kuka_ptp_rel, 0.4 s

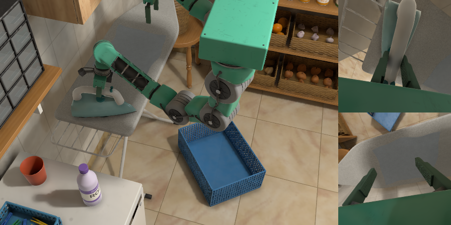R joints 18 -11 89 35 119 149 101, 472 -393 1094, 0 0 -100, 0 100 0, 104. L joints -18 6 44 60 132 123 166, 555 85 991, 20 4 -98, 22 -98 0, 29. Torso joints 394. Base. Camera -80 1118 2218, 19 -63 -76, -96 -29 0

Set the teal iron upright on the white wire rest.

R: PTP_REL {A1 -0.08, A2 0.37, A3 -0.26, A4 -0.08, A5 0.10, A6 -0.07, A7 0.15}
L: PTP_REL {A1 0.79, A2 -0.12, A3 1.63, A4 0.14, A5 -1.31, A6 2.43, A7 -2.61}
L: GRIP(0.0)
